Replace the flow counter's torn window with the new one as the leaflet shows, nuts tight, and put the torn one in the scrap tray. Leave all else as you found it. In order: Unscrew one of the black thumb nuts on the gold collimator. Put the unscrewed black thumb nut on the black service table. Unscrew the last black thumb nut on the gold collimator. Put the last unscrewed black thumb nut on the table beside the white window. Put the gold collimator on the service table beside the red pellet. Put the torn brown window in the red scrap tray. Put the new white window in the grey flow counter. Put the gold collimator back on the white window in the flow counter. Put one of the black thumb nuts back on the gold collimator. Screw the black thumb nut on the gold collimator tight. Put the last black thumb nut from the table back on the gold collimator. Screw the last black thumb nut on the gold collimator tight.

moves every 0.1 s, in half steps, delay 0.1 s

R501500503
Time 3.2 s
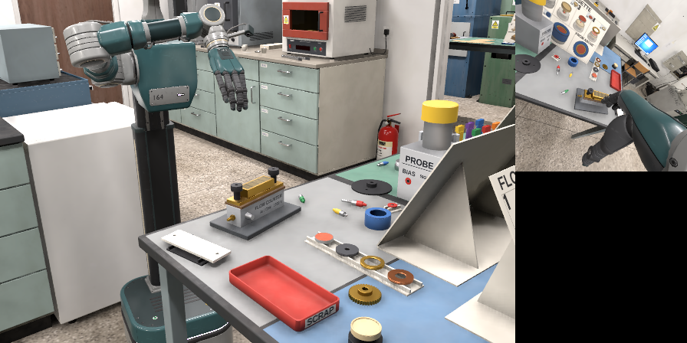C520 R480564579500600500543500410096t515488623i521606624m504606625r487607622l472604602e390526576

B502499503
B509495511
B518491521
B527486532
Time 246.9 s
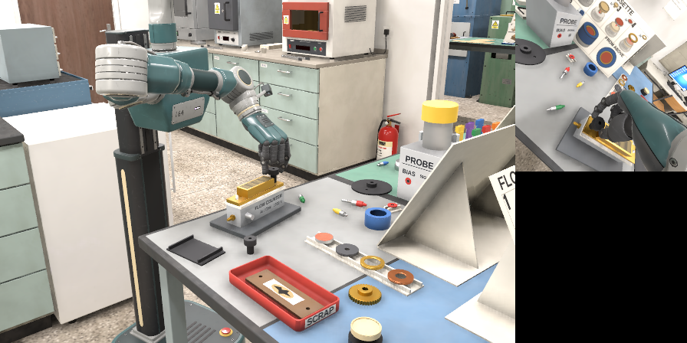C520 R504598542500600500576500436000t500536624i530559625m506545570r491541562l478540556e431531497

Rt510505499i495496498
Rt511505498i494496497
Rt512506498i493495498
Rt512507497i493494497
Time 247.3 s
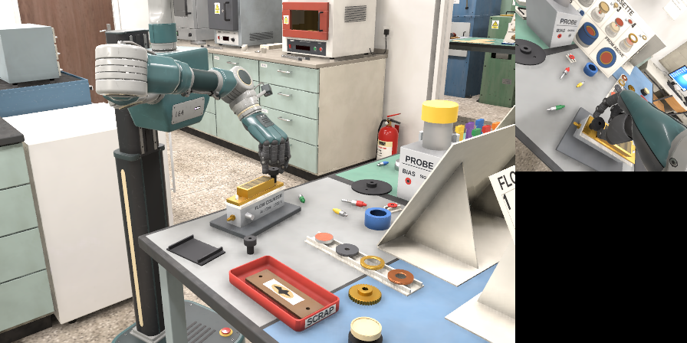C520 R504598542500600500576500436005t504533625i526562625m506545570r491541562l478540556e431531497

Rt511508497i493494497
Rt511509497i495493497
Ri497492498
Rt504499500i498502501
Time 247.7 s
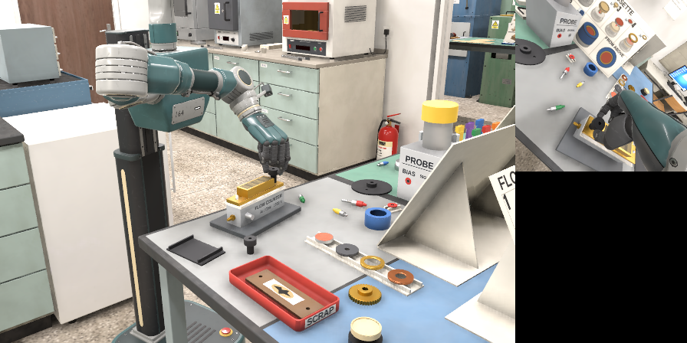C520 R504598542500600500576500436011t513529624i517565625m506545570r491541562l478540556e431531497

Rt502496500i499505500
Rt501496500i500505500
Rt495497500i505503500
Rt487501500i511499500
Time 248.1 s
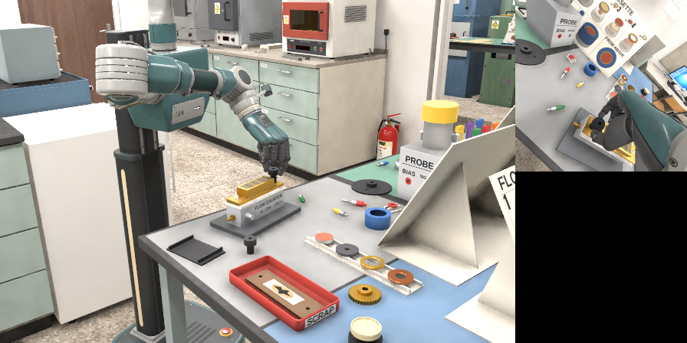C520 R504598542500600500576500436016t516526624i515569625m506544570r491541562l478540556e431530497

Rt483506500i515494500
Rt486508500i513492500
Rt495509499i505492499
R499500503t504510499i498491498
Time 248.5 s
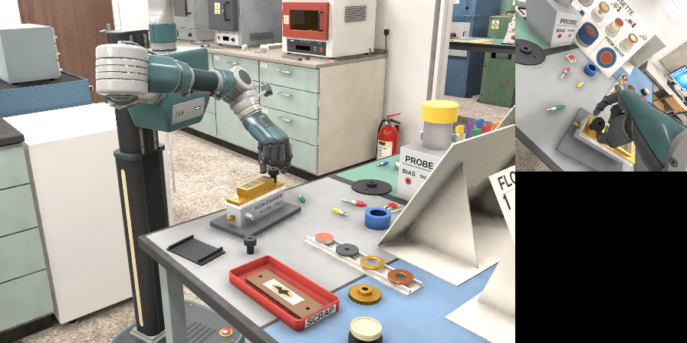C520 R504598542500600500576500436011t499529625i531565625m506544570r491541562l478540556e431531497

Rt509511499i494490498
Rt509506500
Ri496495499
Rt509505499i495495498
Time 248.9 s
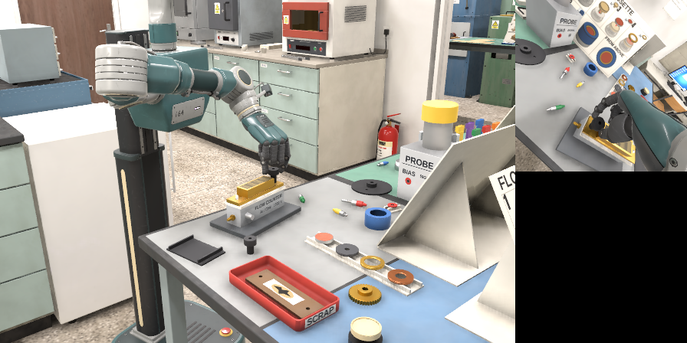C520 R504598542500600500576500436001t501536624i529559625m506544570r491541562l478540556e431531497

Rt510505499i494496498
Rt511505498i493496497
Rt512506498i493495497
Rt512508497i494494497
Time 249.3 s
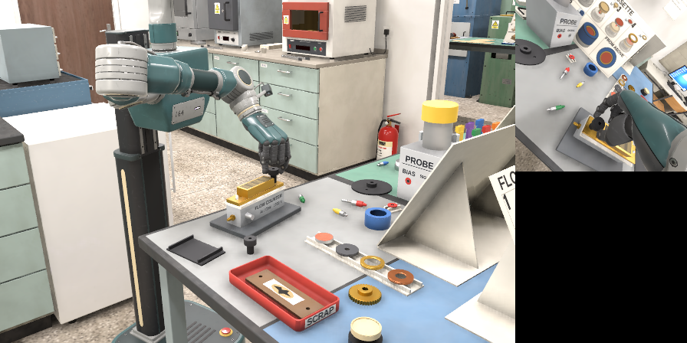C520 R504598542500600500576500436006t505532625i525562625m506544570r491541562l478540556e431531497

Rt511509497i494493498
Rt509510497
Rt505500500i497501500
Rt503497500i499504500
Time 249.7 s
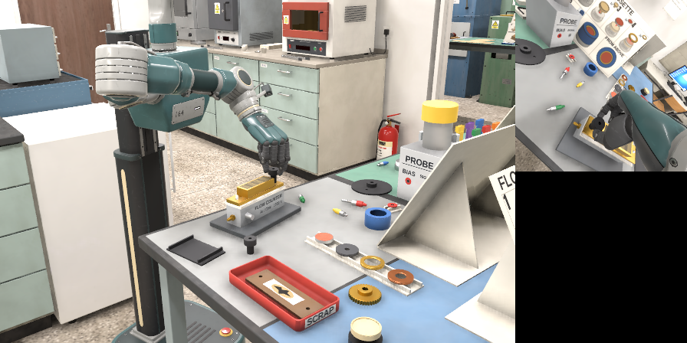C520 R504598542500600500576500436011t514529624i516565625m506544570r491541562l478540556e431531497

Rt502496500i499505500
Rt498497500i502504500
Rt490499500i508501500
Rt484504500i514496500
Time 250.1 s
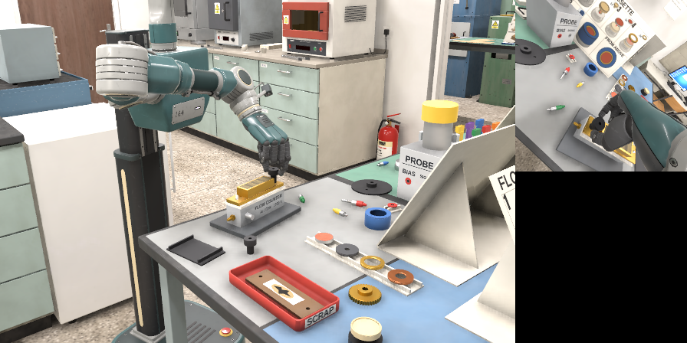C520 R504598542500600500576500436017t516525624i515570625m506545570r491541562l478540556e431531497

Rt484508500i515492500
Rt491509500i509491500
Rt501510499i501491499
Rt508511499i495490498
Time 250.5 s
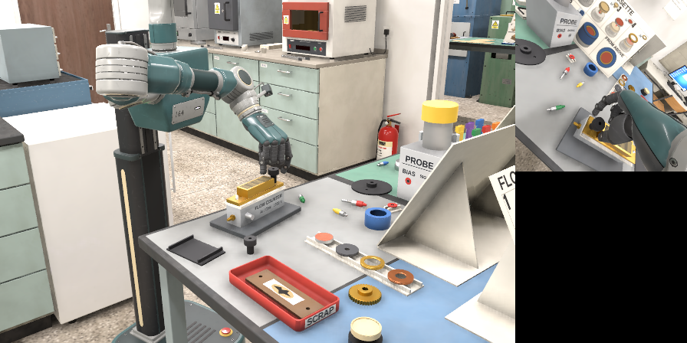C520 R504598542500600500576500436008t498531625i532564625m506544570r491541562l478540556e431531497

Rt509510499i494490498
Rt508505500i495494499
Rt509504500i495495498
Rt510504499i495496497
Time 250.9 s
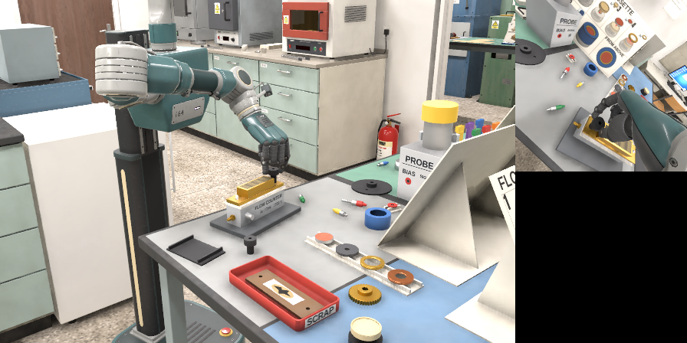C520 R504598542500600500576500436000t501536624i529558625m506544570r491541562l478540556e431531497

Rt511505498i494496497
Rt511506497i493495497
Rt512507498i493495498
Rt511508498i493493498
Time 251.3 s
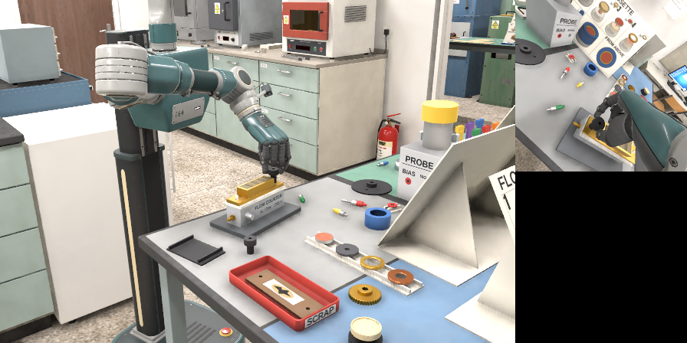C520 R504598542500600500576500436007t506531624i524563625m506544570r491541562l478540556e431531497

Rt510510498
Rt508510497
Rt504498500i498503500
Rt502495499i498505499
